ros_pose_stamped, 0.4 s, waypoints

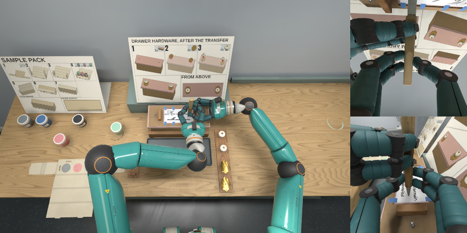R 630 11 177, 0 98 -20, 100 0 0, 8, tips 0 -13 144, 12 12 145, -12 11 145. L 626 16 228, 98 4 -20, -3 100 2, 10, tips 0 14 145, 12 -13 146, -12 -13 146. Base. Camera 248 78 956, 42 0 -91, 0 -100 0
right_pose: {position: {x: 0.6303, y: 0.0114, z: 0.1771}, orientation: {x: -0.546, y: -0.549, z: -0.447, w: 0.449}}
right_gripper: {position: 0.0079}
right_thumb: {thumb_x: 0.0000, thumb_y: -0.0133, thumb_z: 0.1443}
right_index: {index_x: 0.0115, index_y: 0.0121, index_z: 0.1446}
right_middle: {middle_x: -0.0115, middle_y: 0.0113, middle_z: 0.1453}
left_pose: {position: {x: 0.6260, y: 0.0157, z: 0.2282}, orientation: {x: -0.007, y: 0.775, z: 0.017, w: 0.632}}
left_gripper: {position: 0.0096}
left_thumb: {thumb_x: 0.0000, thumb_y: 0.0138, thumb_z: 0.1446}
left_index: {index_x: 0.0115, index_y: -0.0128, index_z: 0.1461}
left_middle: {middle_x: -0.0115, middle_y: -0.0131, middle_z: 0.1456}
base: {forward: 0.0000, left: 0.0000, turn_left: 0.000}

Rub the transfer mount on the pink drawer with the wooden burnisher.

right_pose: {position: {x: 0.6288, y: 0.1259, z: 0.1759}, orientation: {x: -0.546, y: -0.550, z: -0.446, w: 0.448}}
right_gripper: {position: 0.0000}
right_thumb: {thumb_x: 0.0000, thumb_y: 0.0093, thumb_z: 0.1325}
right_index: {index_x: 0.0115, index_y: -0.0076, index_z: 0.1350}
right_middle: {middle_x: -0.0115, middle_y: -0.0068, middle_z: 0.1368}
left_pose: {position: {x: 0.6259, y: 0.1291, z: 0.2270}, orientation: {x: -0.007, y: 0.775, z: 0.016, w: 0.632}}
left_gripper: {position: 0.0000}
left_thumb: {thumb_x: 0.0000, thumb_y: -0.0120, thumb_z: 0.1313}
left_index: {index_x: 0.0115, index_y: 0.0091, index_z: 0.1359}
left_middle: {middle_x: -0.0115, middle_y: 0.0073, middle_z: 0.1354}
base: {forward: 0.0000, left: 0.0001, turn_left: 0.000}
